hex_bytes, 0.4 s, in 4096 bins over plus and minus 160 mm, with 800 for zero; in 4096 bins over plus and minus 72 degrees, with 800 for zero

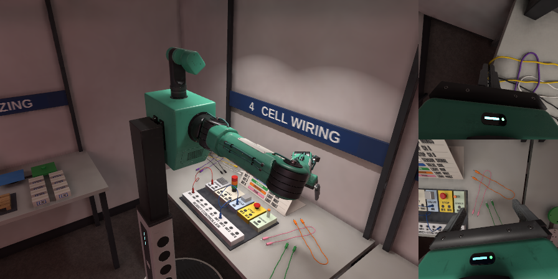R 428 751 1061, 24 94 25, 72 0 -69, 110. L -1 1067 2075, 19 97 18, 68 0 -73, 3. Base. Camera 1089, 0 42 91, 100 1 0

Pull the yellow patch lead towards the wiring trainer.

80080080080080080000085B88B5C77E08027F1FFF800800800
